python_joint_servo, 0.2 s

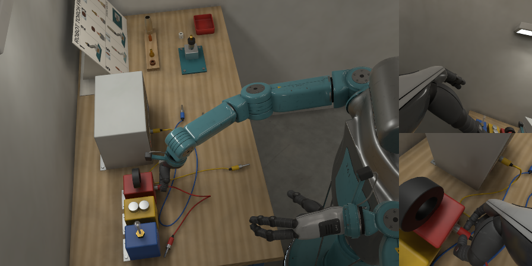R joints 88 11 -69 49 59 -85 130, 697 -116 43, 26 57 -78, 8 -82 -57, 6, tips 18 32 106, 18 60 108, 7 45 63. L joints 111 60 -45 139 65 -91 123, 446 178 432, 59 -65 -48, -80 -56 -22, 96, tips 15 12 123, 21 -106 124, 4 -106 125. Torso joints 251. Base. Camera 623 564 1244, -4 -59 -80, -99 11 -3
right.servo_j([1.532, 0.200, -1.208, 0.856, 1.021, -1.475, 2.267])
right.gripper.move(0.006)
right.move_thumb(0.018, 0.032, 0.106)
right.move_index(0.018, 0.060, 0.108)
right.move_middle(0.007, 0.045, 0.063)
left.servo_j([1.938, 1.044, -0.783, 2.421, 1.137, -1.589, 2.151])
left.gripper.move(0.096)
left.move_thumb(0.015, 0.012, 0.123)
left.move_index(0.021, -0.106, 0.124)
left.move_middle(0.004, -0.106, 0.125)
torso.move(0.251)
base.move(0.000, 0.000, 0.000)

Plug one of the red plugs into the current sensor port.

right.servo_j([1.531, 0.229, -1.203, 0.928, 1.023, -1.506, 2.301])
right.gripper.move(0.015)
right.move_thumb(0.017, 0.026, 0.107)
right.move_index(0.017, 0.068, 0.108)
right.move_middle(0.007, 0.043, 0.068)
left.servo_j([1.939, 1.043, -0.783, 2.421, 1.137, -1.590, 2.151])
